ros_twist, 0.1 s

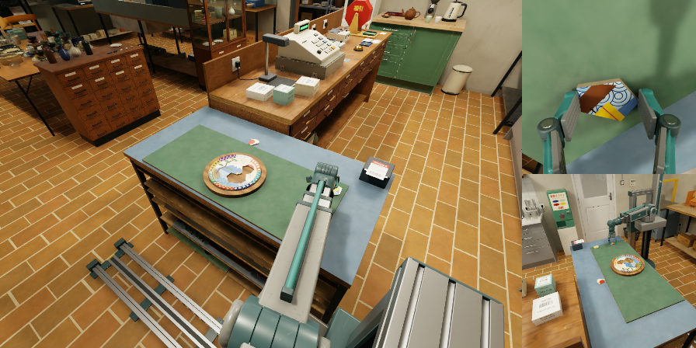R 175 -505 828, 0 0 -100, -59 -81 0, 61. Base. Camera 4 103 1601, 43 -60 -68, -81 -59 0

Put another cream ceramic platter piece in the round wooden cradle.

twist: {linear: {x: 0.000, y: 0.000, z: 0.021}, angular: {x: 0.00, y: 0.00, z: 0.00}}
gripper: {position: 0.056}
cmd_vel: {linear: {x: 0.000, y: 0.000}, angular: {z: 0.00}}
